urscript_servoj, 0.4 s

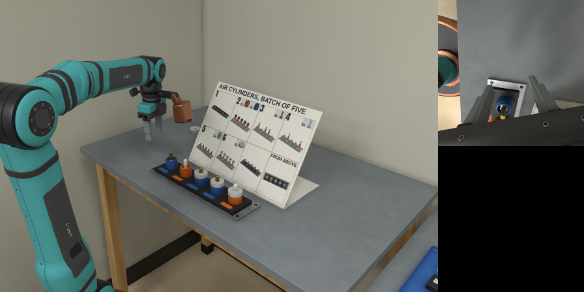R joints -48 -12 112 0 80 94, 370 350 111, 0 0 -100, 71 71 0, 56. Base. Camera 85 -878 664, 36 83 -43, 92 -39 1
servoj([-0.8462, -0.2165, 1.9510, 0.0045, 1.4047, 1.6320])
rq_move(125)
set_base([0.000, 0.000, 0.0000])

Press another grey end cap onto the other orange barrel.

set_base([-0.043, 0.105, 0.0009])
